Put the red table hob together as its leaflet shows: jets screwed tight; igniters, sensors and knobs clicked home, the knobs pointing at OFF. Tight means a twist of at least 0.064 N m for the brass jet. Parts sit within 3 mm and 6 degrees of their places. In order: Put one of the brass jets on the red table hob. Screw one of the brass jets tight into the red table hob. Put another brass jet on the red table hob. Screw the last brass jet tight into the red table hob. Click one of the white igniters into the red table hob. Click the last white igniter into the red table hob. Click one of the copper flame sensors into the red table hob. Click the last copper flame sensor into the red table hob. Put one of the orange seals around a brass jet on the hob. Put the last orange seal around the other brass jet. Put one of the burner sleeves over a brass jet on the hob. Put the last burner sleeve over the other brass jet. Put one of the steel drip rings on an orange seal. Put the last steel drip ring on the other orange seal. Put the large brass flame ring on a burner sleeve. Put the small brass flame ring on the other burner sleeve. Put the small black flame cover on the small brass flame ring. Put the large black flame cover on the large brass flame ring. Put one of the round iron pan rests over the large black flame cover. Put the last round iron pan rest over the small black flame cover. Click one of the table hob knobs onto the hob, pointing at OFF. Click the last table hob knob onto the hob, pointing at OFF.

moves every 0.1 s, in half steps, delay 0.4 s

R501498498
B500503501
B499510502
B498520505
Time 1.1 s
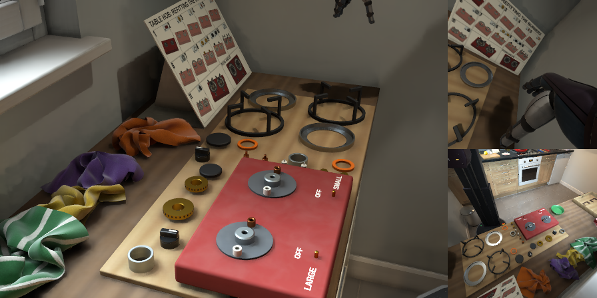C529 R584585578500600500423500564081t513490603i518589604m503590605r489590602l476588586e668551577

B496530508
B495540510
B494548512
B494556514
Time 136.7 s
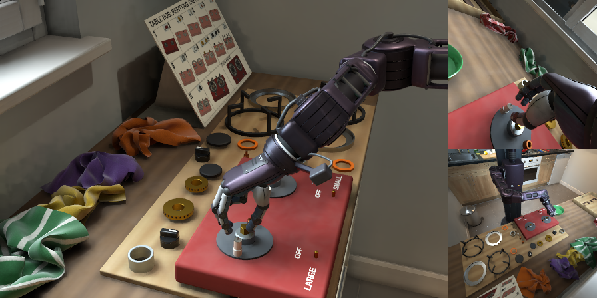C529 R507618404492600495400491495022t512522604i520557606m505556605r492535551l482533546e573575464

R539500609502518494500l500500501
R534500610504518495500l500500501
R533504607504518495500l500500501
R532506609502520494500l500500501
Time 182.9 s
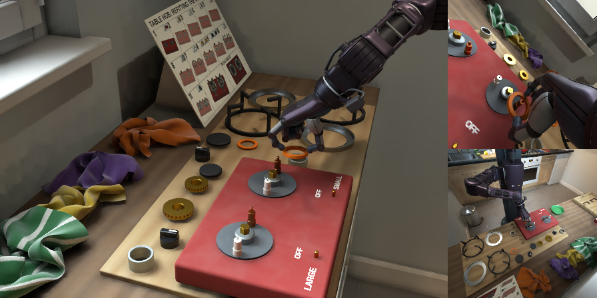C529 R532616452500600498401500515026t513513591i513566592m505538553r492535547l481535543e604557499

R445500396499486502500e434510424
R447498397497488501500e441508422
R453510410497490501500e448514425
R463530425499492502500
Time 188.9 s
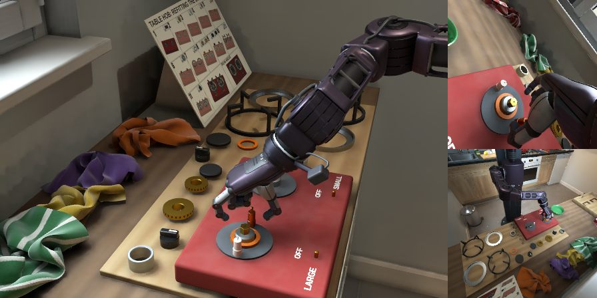C529 R509622414499600506400500496036t512506595i513573595m505537558r492535550l481534545e573568465

R504496613497532501500m500500501
R504502613498534499500r500500502l501500501
R505504611498536499500
R503506608500536500500
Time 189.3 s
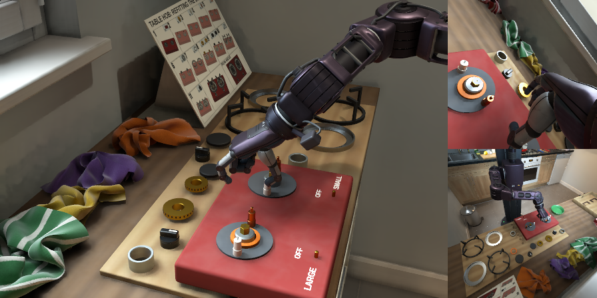C529 R511617432499600505401499511036t512506594i513573595m505537562r492535553l481533548e579564476

R502508606499536502500r500499501l500499501
R503516604499536502500e528508526
R504526604497534501500e521510521
R505534602498532499500
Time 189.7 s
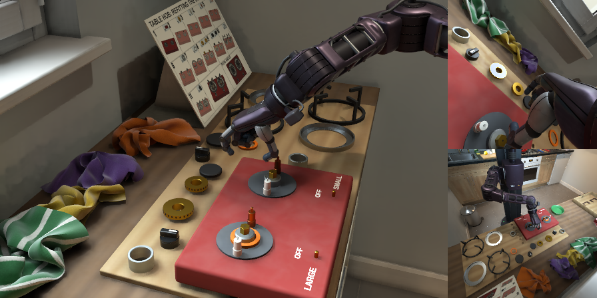C529 R511618455500600503406499533037t512506594i513573595m505537562r492535555l482533549e587564486

R505538602500530500500
R504540600500528500500
R506542600499526502500
R505540596499522502500
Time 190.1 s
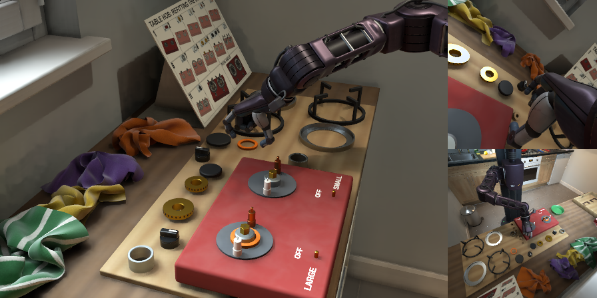C529 R512622476500600501416500555037t512506594i513573595m505537562r492534555l482532550e593566491

R506536588499520502500
R503530568502514501500
R501526544502508501500
R499516523
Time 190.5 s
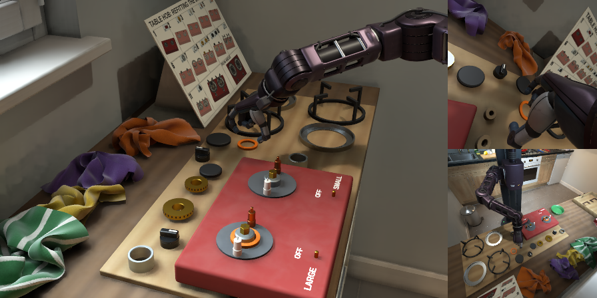C529 R513630496501600500428500569037t512506594i513573595m505537562r492534555l482532550e596572493

R499508508
Re498494499
hold
hold
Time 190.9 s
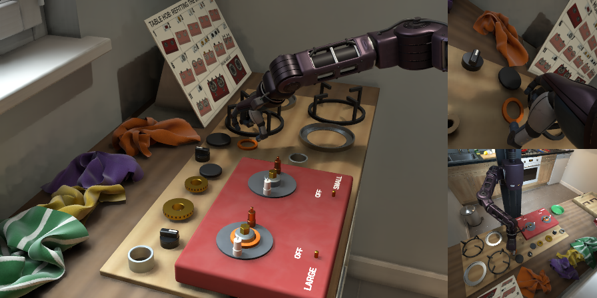C529 R514636509500600500434500575037t512506594i513573595m505537562r492534555l482532550e596576493

hold
hold
hold
hold
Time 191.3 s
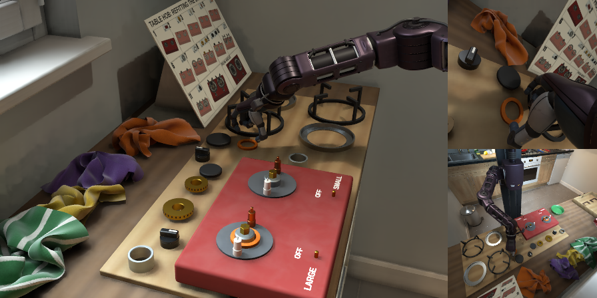C529 R514637510500600500434500575037t512506594i513573595m505537562r492534555l482532550e596576493

R499498496
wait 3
R503508499500502500500
R503518499
R503522497
R501520496
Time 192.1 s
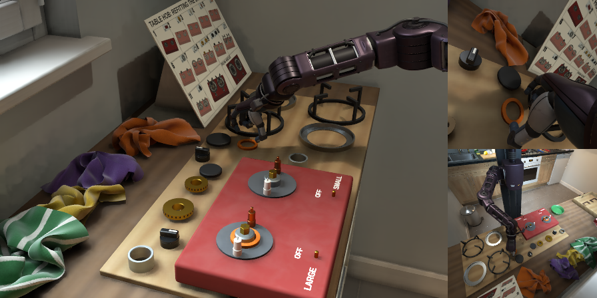C529 R513637510500600500434500575037t512506594i513573595m505537562r492534555l482532550e595576493

R501514496
R499510497t501503497i500495496
R501508498t501505496
R501508498i500496497
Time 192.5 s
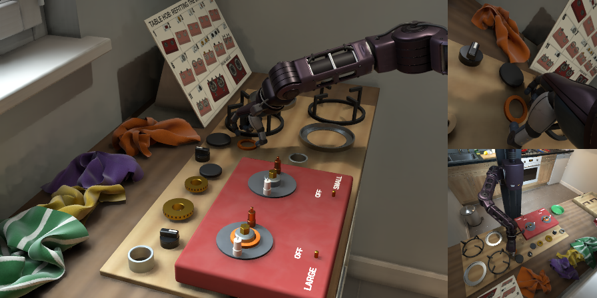C529 R514640510500600500435500576037t512506594i513573595m505537562r492534555l482532550e595578492

Rt500505498i500497499
R501502498i501495500
Rt500505500
Rt500502500i500498500
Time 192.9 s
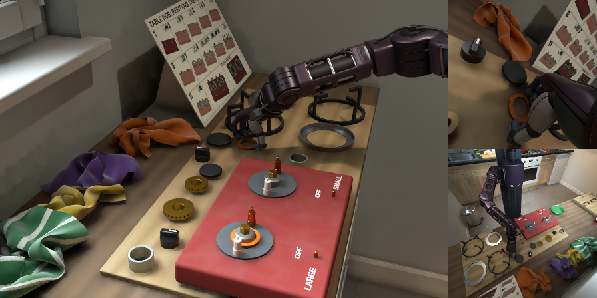C529 R514643509500600500435500576031t513509592i513568592m505537562r492534555l482532550e595579491

Rt500504500i500496499m500500498r500500498l500501498
Rm500500497l501500498
Rt500505499i500495498r500500497
Rm500500497l501500498
hold
Rm500500497r500500498l500500498
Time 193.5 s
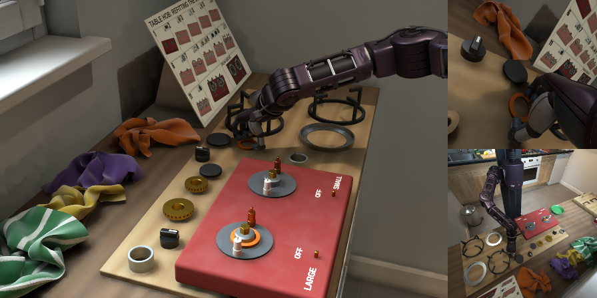C529 R514643509500600500435500576027t513512591i513566592m505537561r492534555l482533549e595580491

R501498498
R501492498
R499484496m500500498r500501498l500501499
R502472482500496500500
R508464463500490500500
R512456443497482501500t500505499i501494499m500501499r500501498l500501498
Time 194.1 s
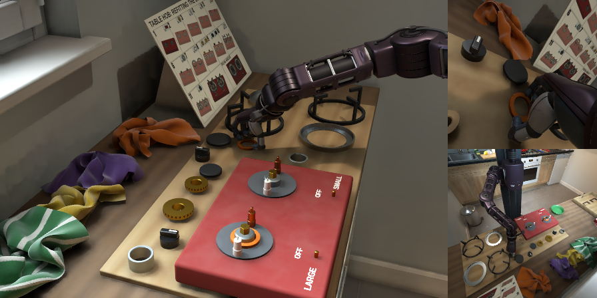C529 R514643509500600500435500576026t513513591i513566591m505537556r492533551l482533546e595580491

R514452425497472501500
R514450416497464501500e521466519
R514452416498460499500m500500499r500501499l500501499
R513454420496460499500
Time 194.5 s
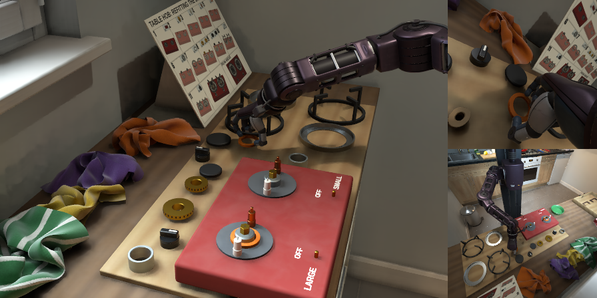C529 R514638505500600500431500573026t513513591i513566591m505537555r492534550l482534545e596577493

R511458426496460499500
R509456425496460501500
R511458426497462501500
R512460424497462501500
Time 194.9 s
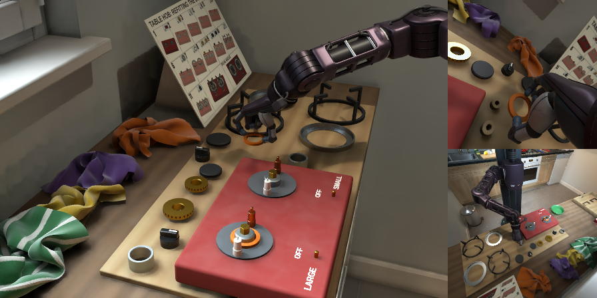C529 R517629490500600499416500555026t513513591i513566591m505538554r492535548l482535543e601571497

R512464424497460501500
R511474420496460501500e495484496
R513488414496462501500e488490492
R514512416496466499500
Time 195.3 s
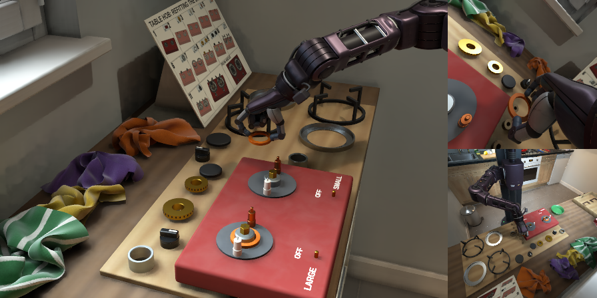C529 R519620475499600497405500531026t513513591i513566591m505538553r492536547l482535543e602567498

R512532428498474499500
R508542448498482499500
R506542468
R504532487
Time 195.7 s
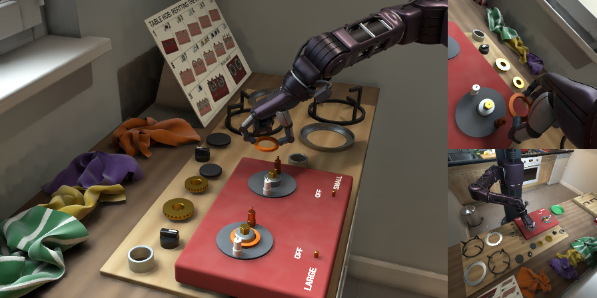C529 R521617460500600495400500505026t513513591i513566591m505538553r492536547l482535543e601564498

R502516494
hold
hold
hold
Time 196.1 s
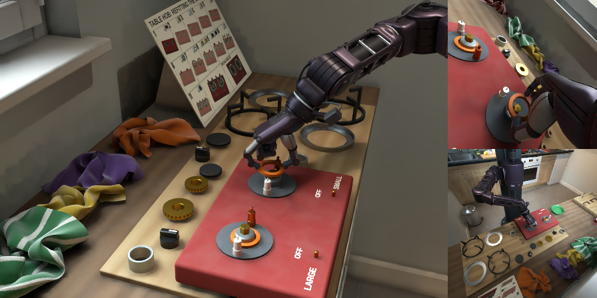C529 R522624451501600494400501495026t513513591i513566591m505538553r492536547l482535543e599569496

hold
R503500499494500498500
R503500499489500496500
R504502499485500495500
R503502499487500496500
R503504497490500497500
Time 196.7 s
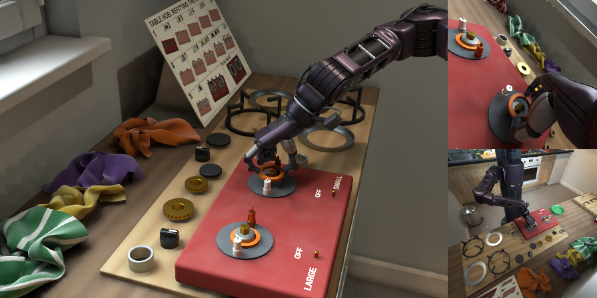C529 R522626451501600494400501495026t513513591i513566591m505538553r492536547l482535543e598570495

R501506496
R501510496
R501512498
R501512498
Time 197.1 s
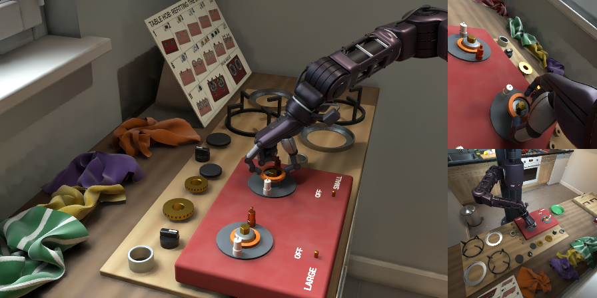C529 R523626450504599485400503494026t513513591i513566591m505538553r492536547l482535543e600571496

R501510498
R501510498
R501510498
hold
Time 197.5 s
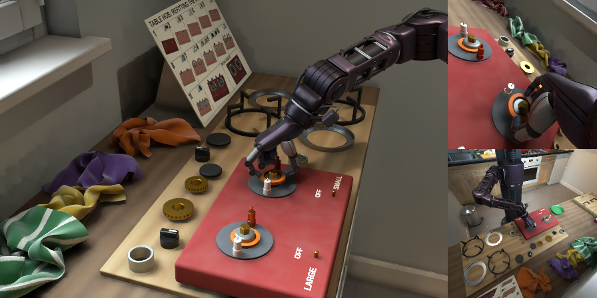C529 R523628450504598483400503494026t513513591i513566591m505538553r492536547l482535543e600573496

hold
Rt501505499i500494499
hold
hold
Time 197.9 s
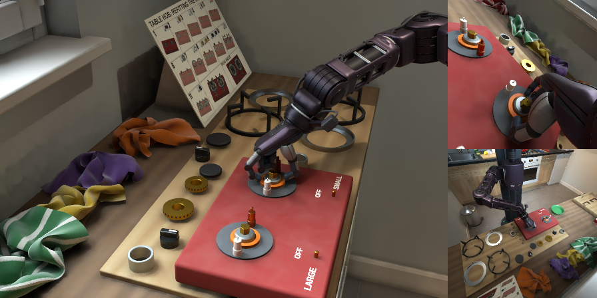C529 R523630450504599483400503494026t513513591i513566591m505538553r492536547l482535543e600574496

Rt500503499i500497499
R503500497t499500500i501500500
Rt498498500i500502500
Rt499495502i500504502
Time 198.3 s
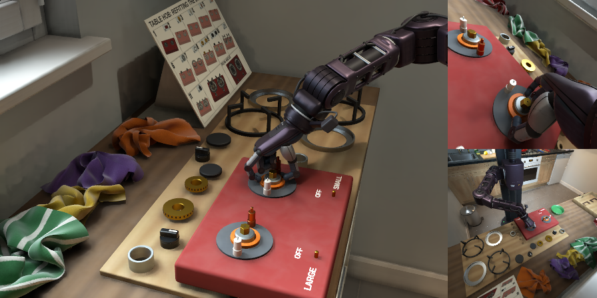C529 R523630450504599483400503494026t514513591i513566591m505538553r492536547l482535543e600574496

Rt500494503i499505503
hold
Rt500498501i500502501
hold
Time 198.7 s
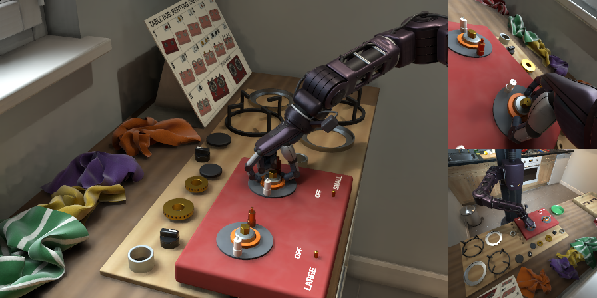C529 R523630450504598483400503494027t513513591i514567591m505538553r492536547l482535543e600574496

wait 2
R503490499
R503474499e499476502
R501456498r500500501l500500501e499468502
R501444498m500499504l500498502
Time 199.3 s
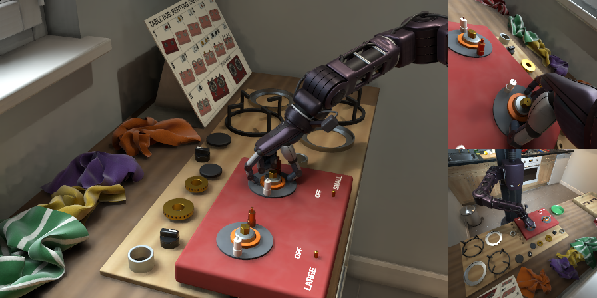C529 R523630450504598483400503494035t513507593i513572594m505538553r492536547l482535543e600574496

R500442500m500500505r500498505l501497503
R499448497m500500505r500499504l500499503
R497462495m500500505l500500502
Rm500499504r500500502l500500502
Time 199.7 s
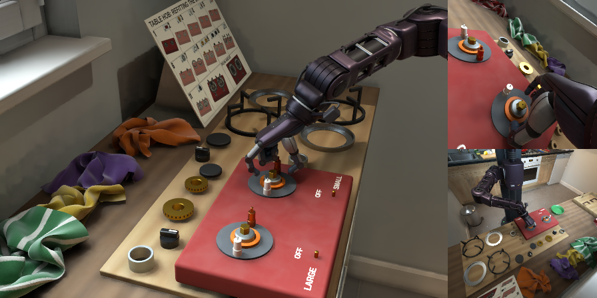C529 R524625450504599483400503494035t513507593i513572594m505538553r492536548l481535543e600571497

hold
R501498498r500500502
Rm500500501l500500501
Rl500500501
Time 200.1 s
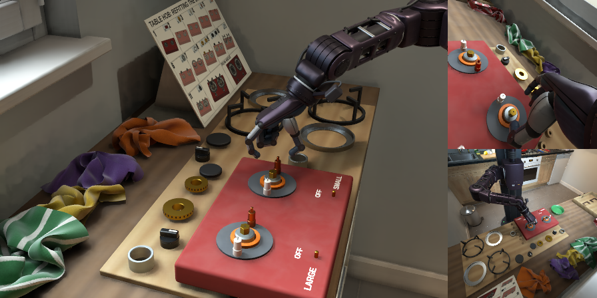C529 R523616450504599483400503494035t513507593i513572594m505537560r492535552l482533547e601566497

Rt500499502i500503503m500500504r500500501
Rt501494508i502508509m499504519
Rt501488510i505513510m499523536l501500501
Rt502486508i504511507m500544538r500499501
Rt500489503i505508502m501545524
Rt499494500m501533507l500500501
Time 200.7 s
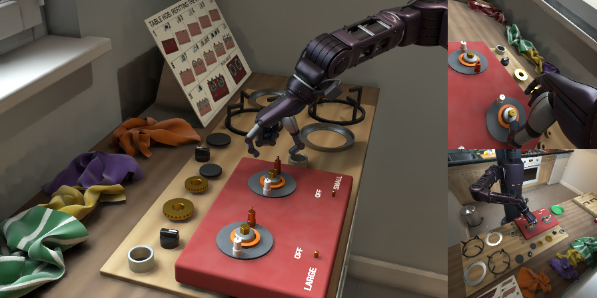C529 R523616450504599483400503494036t513506595i513574596m505536564r492534554l482533549e601565497

Rm501516500
hold
hold
R501494498
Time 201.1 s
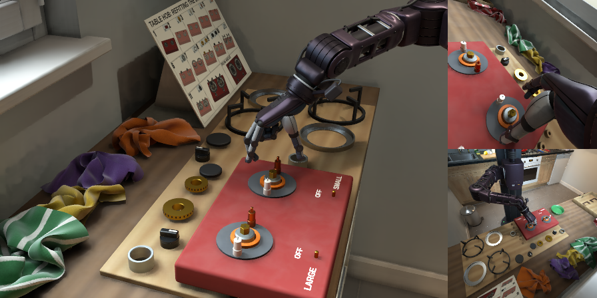C529 R523616450504599483400503494080t514491604i518588605m505579606r492534556l482533550e601565497

R501488498
R501484498
R503486497
R503490497
hold
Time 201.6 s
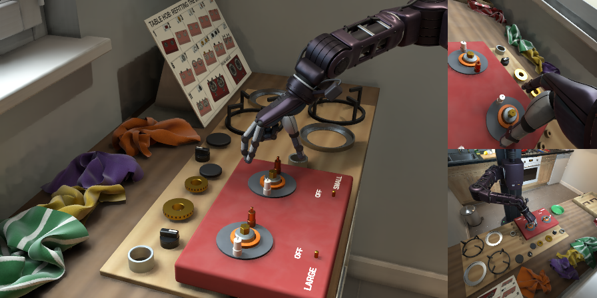C529 R523616450504598483400503494081t513490603i519587605m506589605r492533556l482533550e601565497

hold
hold
B499503505
B497511518
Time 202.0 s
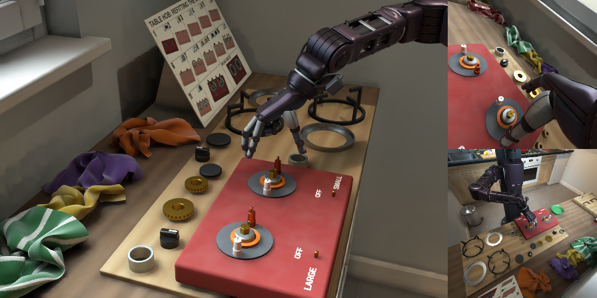C529 R523613450504599483400503494081t513490603i519587605m506589605r492533556l482533550e601564497

B494523536
B491533552
B490539561
B489540563
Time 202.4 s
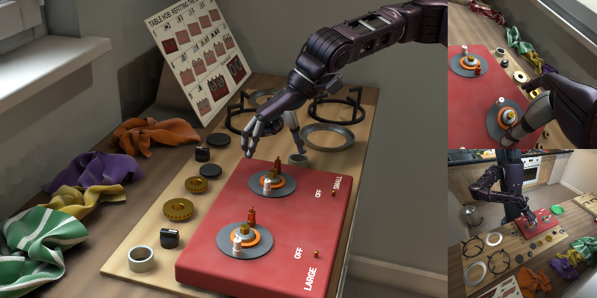C529 R523613449504598483400503493081t513490603i519587605m506589605r492533556l482533550e600564497

B490537558
B492529547
B495518529
R501500504
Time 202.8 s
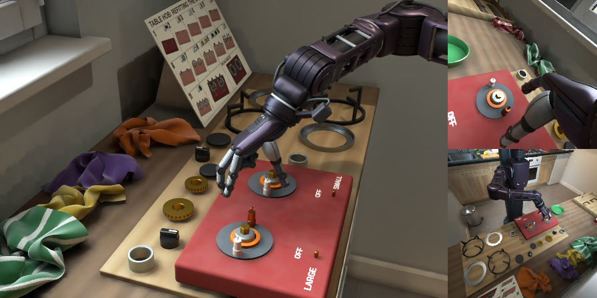C529 R511613416507599484402503478081t513490603i519587605m506589605r492533556l482533550e583564478

hold
hold
hold
hold
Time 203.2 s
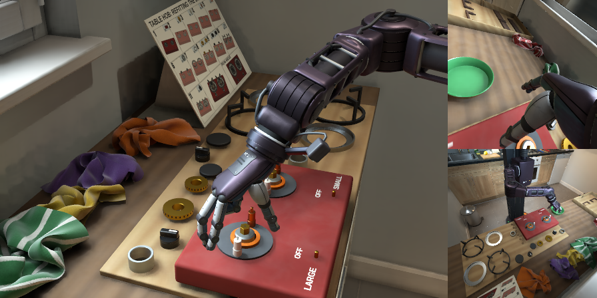C529 R506613389509599486406504467081t513490603i519587605m506589605r492533556l482533550e568564457

hold
hold
hold
R496494501
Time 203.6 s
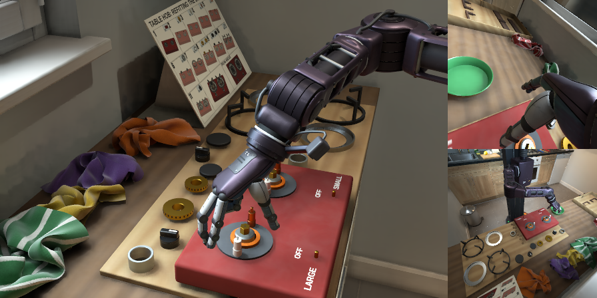C529 R507613391509598485406503467081t513490603i519587605m506589605r492533556l482533550e568564457

R489490503502502501500t500505501i500495500m500495499
R472494508504506501500t500511501i500488500m500489500
R455504515504512501500t500515501m500488500
R434514523508518502500m500489500
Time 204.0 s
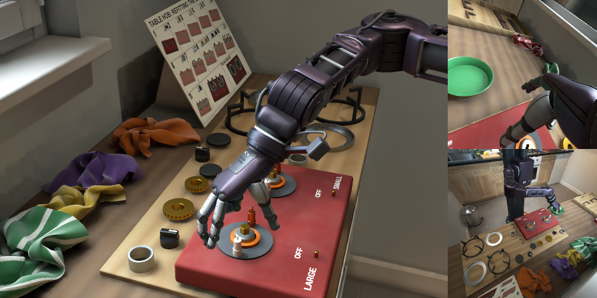C529 R507613391509598485406503467081t513490603i519587605m506589605r492533556l482533550e568564457

R417520530511524504500t500504500m500495500
R411528530513530506500t500502500i500498500
R411536530513532506500m500499500e462510442
R415540530513530506500e464514436
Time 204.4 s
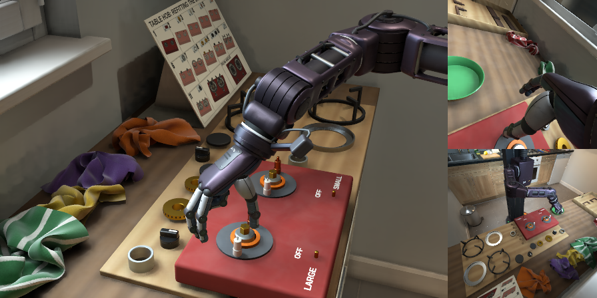C529 R500613394508599487404504472062t513502605i519575606m506578605r492533556l482533550e567564455

R417542530513528506500
R424548526511524506500
R436552522509518505500
R457548516505510504500
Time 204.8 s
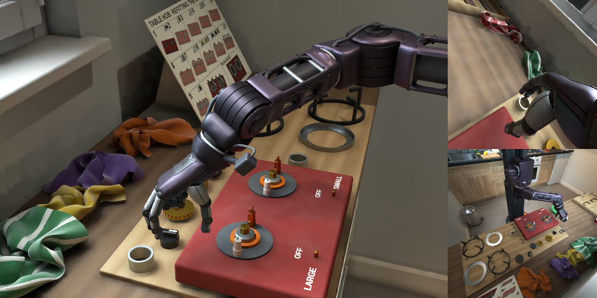C529 R482619400503600493400503491056t513505605i519574605m505574605r492533556l482533550e560566446

R476538509503506503500
R491520503
hold
hold
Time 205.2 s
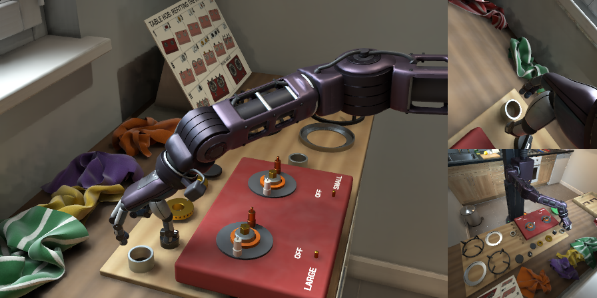C529 R468628406501600499400501506056t513505605i519573605m505574605r492533556l482533550e554572432

hold
R500506500
R499514502
R501520503
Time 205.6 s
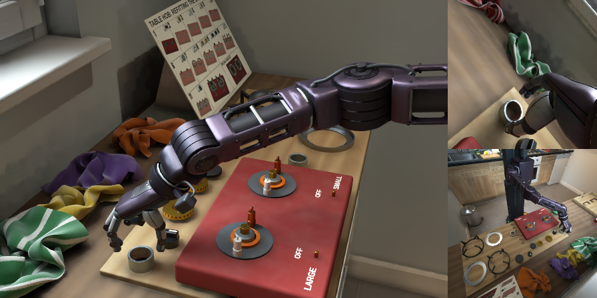C529 R466632407500600500400500507056t513505605i519573605m505574605r492533556l482533550e553576427

R502520501
R502514501
R503510499
R503506499
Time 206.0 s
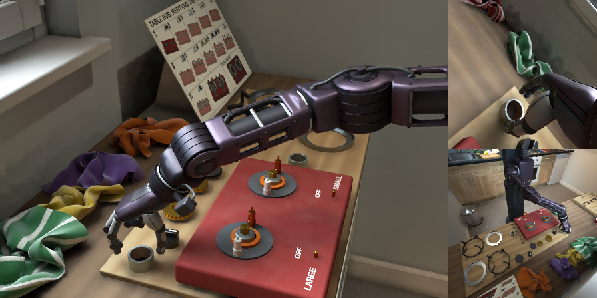C529 R466634407500600500400500507056t513505605i519573605m505574605r492533556l482533550e553577426

R503506499
hold
hold
hold
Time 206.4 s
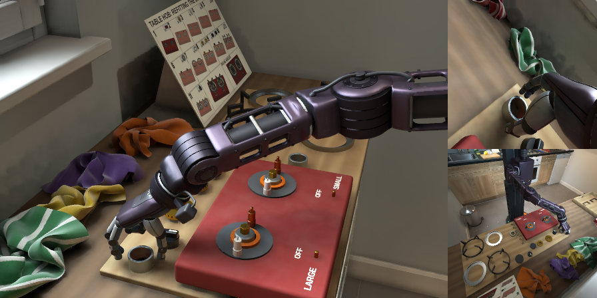C529 R466637408500600500400500507056t513505605i519573605m505574605r492533556l482533550e553579426

Rt500504500i501495500m500495500
hold
Ri500495500m500495500
Rt499504500i500495500m500495500
Rt499504500i500495500m500495500
